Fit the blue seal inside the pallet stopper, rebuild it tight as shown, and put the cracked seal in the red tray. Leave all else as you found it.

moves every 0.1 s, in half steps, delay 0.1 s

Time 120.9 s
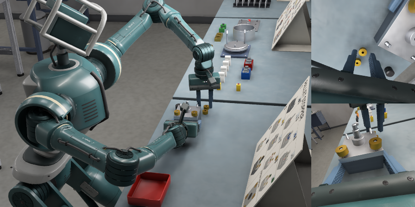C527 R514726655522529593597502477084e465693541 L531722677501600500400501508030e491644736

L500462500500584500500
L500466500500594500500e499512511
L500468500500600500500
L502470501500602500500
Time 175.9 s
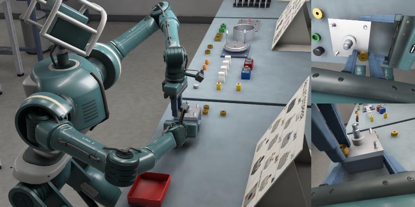C527 R514726655522529593597502477084e465693541 L506716653500600501442501418028e499649728

L500498500500566500500e496494500
L500500500500536500500
L500500500500510500472
L500500500
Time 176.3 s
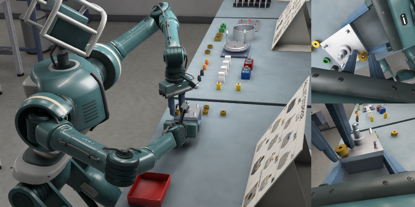C527 R514726655522529593597502477084e465693541 L505716653500600501414501449027e499649728

hold
hold
L500500500500496500500
L500500500500476500500
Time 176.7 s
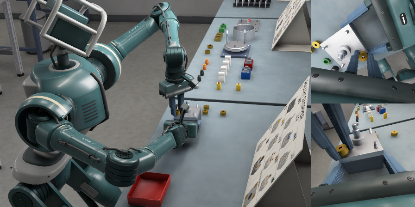C527 R514726655522529593597502477084e465693541 L505716653500600501415501447020e499649728

L500500500500450500500
L500500500500420500500
L500500500500398500500
L500500500500388500500
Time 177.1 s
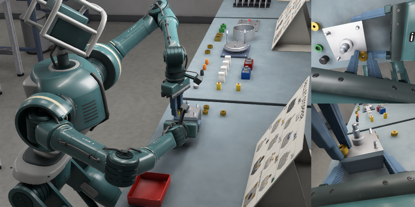C527 R514726655522529593597502477084e465693541 L506716653500600501457501410020e497645727

L500498500500386500500
L500498500500386500500e488476492
L500498500501386498500
L500498500501386498500e497492496
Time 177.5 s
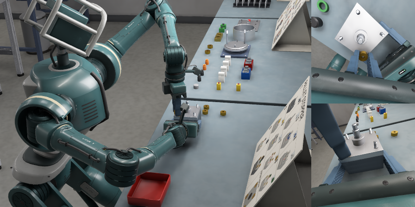C527 R514726655522529593597502477084e465693541 L506716654499600501541501409020e494639725

L501498498500386500500e503502499
L501498498500386500500e503502499
L501498498500384500500e499498497
L500498500500386500500e500500500
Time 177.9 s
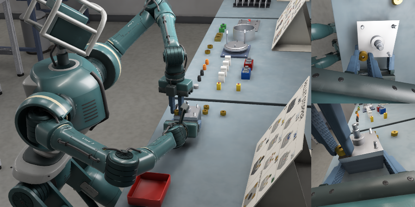C527 R514726655522529593597502477084e464693541 L506716655499600500596501473020e494639725

L500500500500386500500e502504501
L500500500500386500500e500500500
L500500500500386500500e500500500
L501500498500386500500e498498499
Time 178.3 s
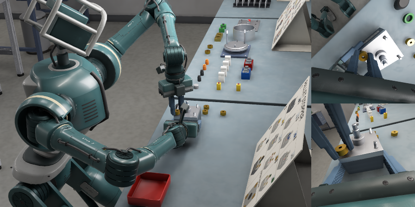C527 R514726655522529593597502477084e464693541 L506716655499600499583501556020e494639725

L501500498500386500500e502504501
L501500498500386500500e498498499
L500500500500386500500e502500501
L501500498500384500500e498496499
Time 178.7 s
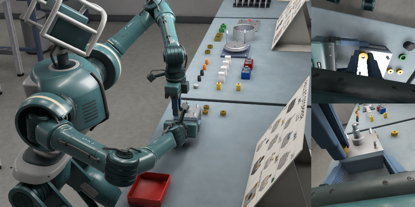C527 R514726655522529593597502477084e465693541 L505716655500600499510501600020e494639725

L501500498500386500500e500500500
L500500500500386500500e500500500
L500500500500390500500e503504504
L500500500501410498500
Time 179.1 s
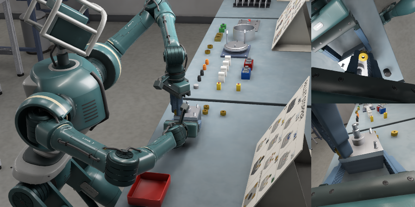C527 R514726655522529593597502477084e465693541 L505716654501600500431501572020e494639725

L500500500500436500500e495492497
L500500500500466500500
hold
L500500500500498500500
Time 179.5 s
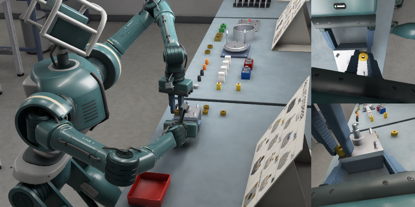C527 R514726655522529593597502477084e465693541 L505716654501600500413501549020e493638725

hold
hold
L500500500500500500515
L500500500500500500508
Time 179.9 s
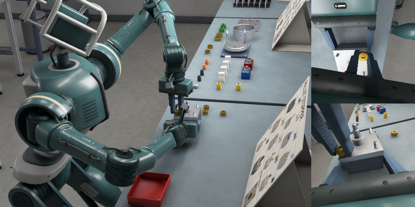C527 R514726655522529593597502477084e465693541 L505716654501600500412501548024e493638725

hold
hold
L500500500500504500500
L500500500500524500500
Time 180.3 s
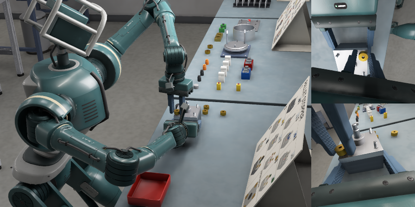C527 R514726655522529593597502477084e465693541 L505716654501600500413501549028e493638725

L500500500500550500500
L500500500500580500500e513522509
L501500498500604500500
L500500500500612500500
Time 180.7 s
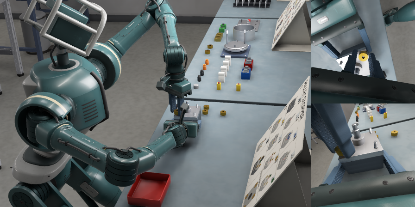C527 R514726655522529593597502477084e465693541 L505716654501600499453501588028e496642726

L500500500500614500500e511528510
L499500502500614500500
L500500500500614500500e512526508
L500500500500614500500
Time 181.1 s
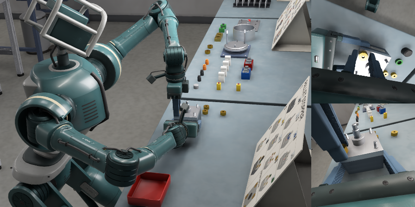C527 R514726655522529593597502477084e465693541 L505716655500600499538501593028e498648728

L500500500500614500500e502502501
L500498500500614500500
L500498500500614500500e500498500
L500500500500614500500
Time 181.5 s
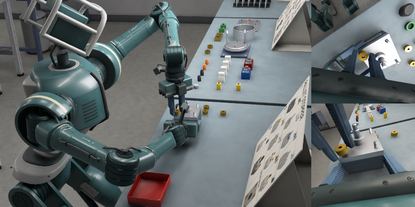C527 R514726655522529593597502477084e465692541 L506716655499600499595501531028e498648728

L498502499500614500500e501502498
L499502502500614500500e496494498
L500500500500614500500
L500498500500614500500e500500500
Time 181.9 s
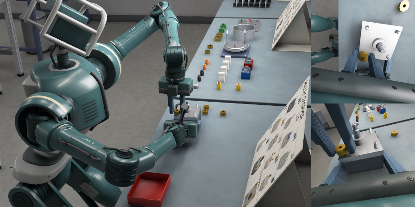C527 R514726655522529593597502477084e465693541 L506716655499600500585501447028e499648728

L500500500500614500500
L500500500500612500500e500498500
L500500500500614500500e498494499
L500498500498616499500
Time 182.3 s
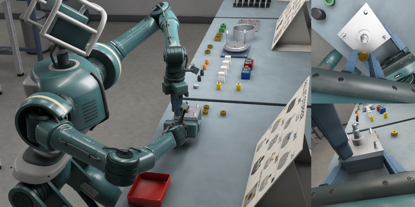C527 R514726655522529593597502477084e465693541 L506716654499600501514501401028e498648728

L498500499498614499500e498498499
L500500500500612500500
L501500498500610500500
L500500500500590500500
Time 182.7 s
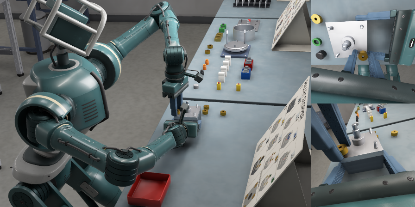C527 R514726655522529593597502477084e465692541 L506716653500600501434501425028e499649728

L499500502500564500500
L500500500500534500500
L500502500500510500472
hold
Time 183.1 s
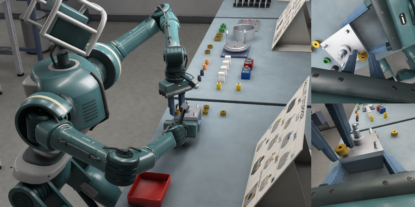C527 R514726655522529593597502477084e465692541 L505716653500600501414501449028e499650729

L500500500
hold
L500500500500496500500
L500500500500476500500
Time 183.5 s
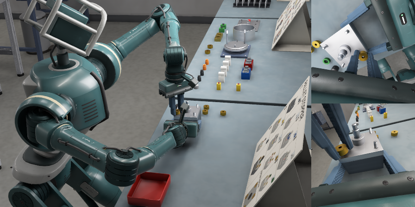C527 R514726655522529593597502477084e465693541 L505716653500600501415501447020e499650729

L501500498500450500500
L501498498500420500500e495490497
L501498498500398500500
L501498498500390500500
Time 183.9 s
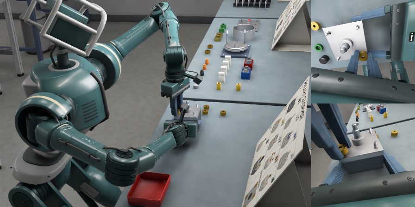C527 R514726655521529593597502477084e465693541 L506716653500600501457501410020e498648728

L500500500500386500500e491478495
L500500500500386500500
L500500500500386500500
L500500500500386500500
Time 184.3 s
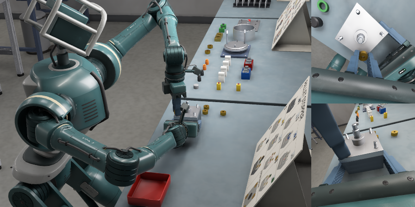C527 R514726655522529593597502477084e465693541 L506716654499600501541501409020e495642727

L500500500500386500500e487476491
L500500500500386500500e495492497
L502498501500386500500e498498499
L502498501500386500500e502504501
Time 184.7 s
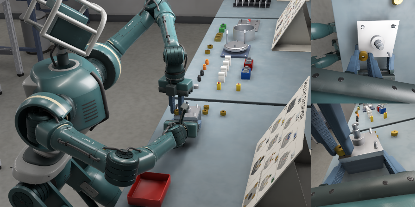C527 R514726655522529593597502477084e465693541 L506716655499600500596501473020e494639726

L500498500500386500500e499498497
L500498500500386500500e501500498
L500498500500386500500e499496497
L500498500500384500500e500500500
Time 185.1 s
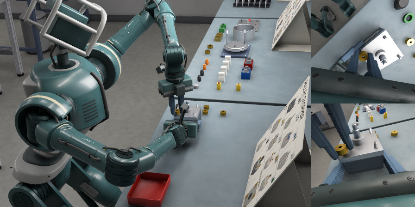C527 R514726655522529593597502477084e465693541 L506716655500600499583501556020e494639726

L500498500500386500500e500502500
L500498500500386500500e502504501
L500498500500386500500e498498499
L500498500500386500500e498498499
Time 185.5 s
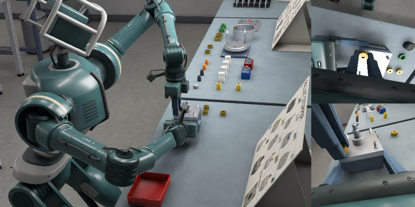C527 R514726655522529593597502477084e465693541 L505716655500600499510501599020e494639725

L500498500500386500500e502502501
L500498500500386500500e499500502
L500498500500390500500e500498500
L500500500500410500500e501504503
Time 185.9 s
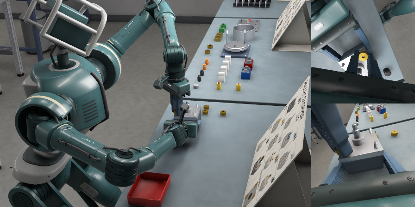C527 R514726655522529593597502477084e465693541 L505716654501600500431501573020e494639725

L500500500500434500500
L500500500500464500500
hold
hold
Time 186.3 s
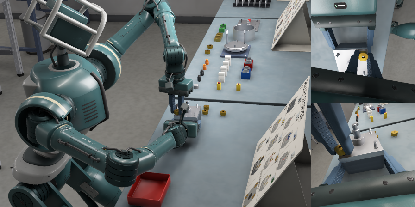C527 R514726655522529593597502477084e465693541 L505716654501600500412501548020e493639725

L500500500500500500514
L500500500500500500508
hold
hold
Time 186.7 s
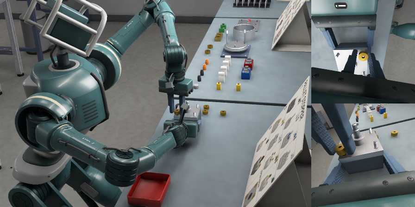C527 R514726655522529593597502477084e465693541 L505716654501600500412501548028e493638725

L500500500500504500500
L500500500500526500500
L500500500500550500500e510516507
L498500499500580500500
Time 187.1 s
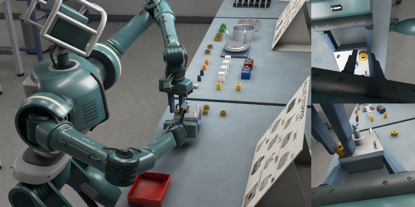C527 R514726655522529593597502477084e465693541 L505716654501600500423501564028e494640726

L498500499500602500500
L500500500500612500500e513528509
L500500500500614500500
L500500500500614500500
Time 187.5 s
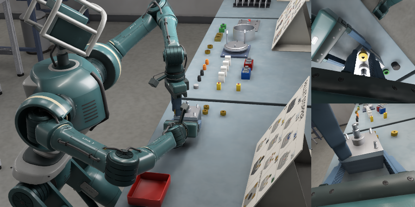C527 R514726655522529593597502477084e465693541 L505716655501600499495501600028e497645727

L500498500500614500500e512524506
L500498500500614500500
L500500500500614500500e500502500
L500500500500614500500
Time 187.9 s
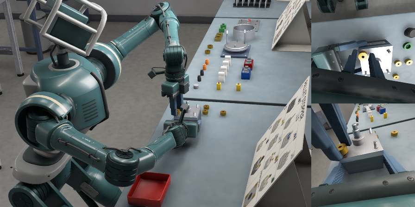C527 R514726655522529593597502477084e465693541 L506716655500600499573501568028e498649728

L500500500500614500500e499494497
L500502500500614500500
L498500499500612500500e501500498
L500500500500614500500
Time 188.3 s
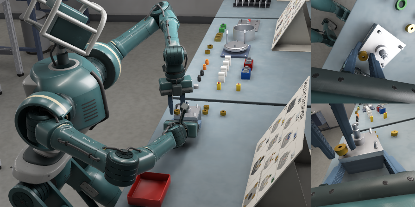C527 R514726655522529593597502477084e465693541 L506716655499600499599501488028e499648728

L500500500500616500500e500502500
L500500500500614500500e496494498
L500498500501614498500
L500500500501614498500e500498500
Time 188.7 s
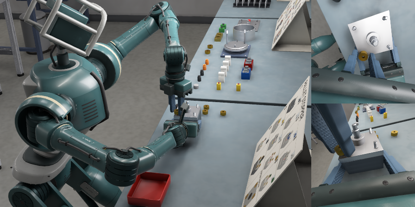C527 R514726655522529593597502477084e465693541 L506715654499600501554501416028e498649728

L500500500500614500500
L500500500500614500500e500500500
L500500500500614500500e498494499
L500500500500614500500
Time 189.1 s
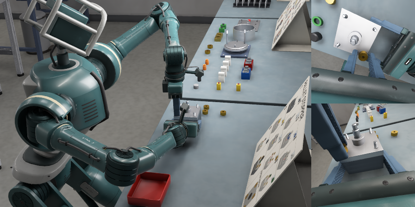C527 R514726655522529593597502477084e465693541 L506715654500600501470501405028e498648728

L500500500500608500500e498498499
L500500500500588500500
L500500500500564500500
L500500500500536500500
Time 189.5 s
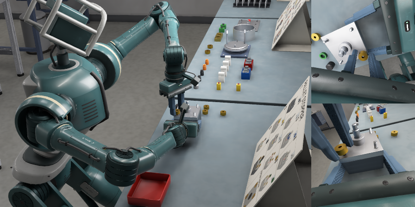C527 R514726655522529593597502477084e465693541 L505716653501600501417501444028e499649728

L500500500500512500472
hold
hold
hold
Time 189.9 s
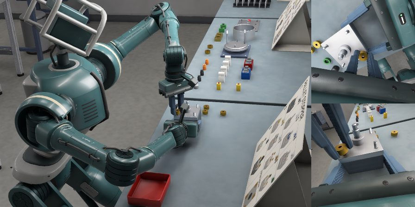C527 R514726655522529593597502477084e465693541 L505716653501600501414501449020e499649728

L500500500500496500500
L500500500500476500500
L500500500500450500500
L500500500500420500500
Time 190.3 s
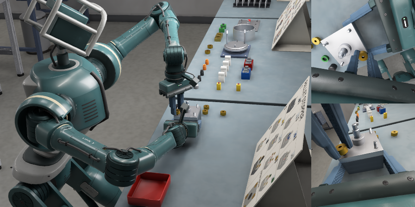C527 R514726655522529593597502477084e465693541 L506716653501600501426501433020e498648728

L500500500500396500500
L500500500500388500500
L500500500500386500500e489478495
L500500500500386500500
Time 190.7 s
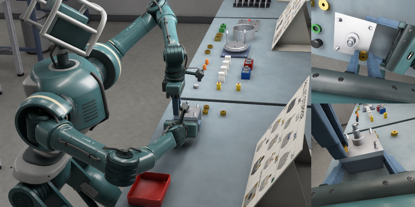C527 R514726655522529593597502477084e465693541 L506716654500600501499501400020e496642727

L500500500500386500500
L500500500500386500500e493488496
L498500499500386500500e498498499
L500500500500386500500e502504501
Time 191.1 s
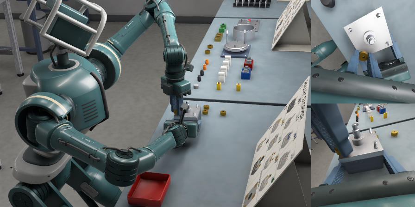C527 R514726655522529593597502477084e465693541 L507715655499600500576501435020e494639726

L500500500500386500500e498498499
L500500500500388500500e502502501
L500500500500386500500e498496499
L500500500500384500500e500500500
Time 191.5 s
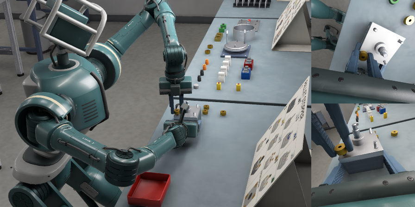C527 R514726655522529593597502477084e465693541 L506715655499600499599501516020e494639726

L501500498500386500500e500502500
L501500498500386500500e502504501
L501500498500386500500e500498500
L501500498500386500500e500498500
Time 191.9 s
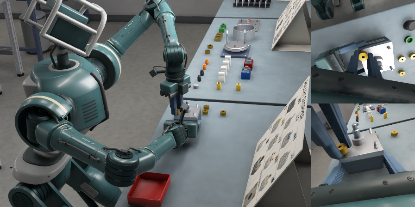C527 R514726655522529593597502477084e465693541 L505715655499600499551501586020e494639726

L501500498500386500500e502502501
L503500499500388500500e500500500
L503500499500386500500e500500500
L501498498501384498500e498498499
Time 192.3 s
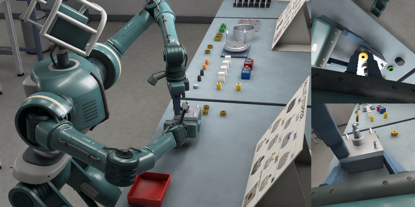C527 R514726655522529593597502477084e465693541 L505715655500600499467501594020e494639725

L500496500501390498500e501504503
L500496500498410499500e500502504
L502496501498436499500
L500498500500466500500
